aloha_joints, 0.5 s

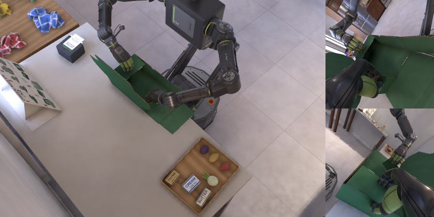R joints 72 51 -75 103 113 -60 -49, 428 -107 882, -1 16 -99, -3 99 16, 55, tips 15 8 124, 21 79 125, 4 77 123, -12 76 122, -28 77 110. L joints 99 50 -114 91 140 -54 -94, 472 169 857, 17 -14 -97, 31 95 -8, 0, tips 16 -46 120, 19 -57 124, 3 -56 124, -13 -56 121, -28 -56 110. Torso joints 346. Base. Camera 1149 892 2506, -36 -35 -87, -72 70 1
[1.724, 0.880, -1.997, 1.592, 2.442, -0.935, -1.642, 0.00, 0.016, -0.046, 0.120, 0.019, -0.057, 0.124, 0.003, -0.056, 0.124, -0.013, -0.056, 0.121, -0.028, -0.056, 0.110, 1.261, 0.886, -1.306, 1.799, 1.969, -1.053, -0.863, 0.57, 0.015, 0.008, 0.124, 0.021, 0.079, 0.125, 0.004, 0.077, 0.123, -0.012, 0.076, 0.122, -0.028, 0.077, 0.110, 0.346, 0.000, 0.000, 0.000]

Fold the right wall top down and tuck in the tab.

[1.740, 0.953, -2.020, 1.735, 2.330, -0.791, -1.624, 0.00, 0.021, -0.076, 0.101, 0.019, -0.035, 0.113, 0.004, -0.045, 0.119, -0.012, -0.051, 0.119, -0.027, -0.056, 0.110, 1.269, 0.873, -1.320, 1.806, 1.941, -1.055, -0.833, 0.52, 0.015, 0.015, 0.124, 0.021, 0.080, 0.125, 0.004, 0.079, 0.125, -0.013, 0.076, 0.122, -0.028, 0.078, 0.110, 0.346, 0.000, 0.000, 0.000]
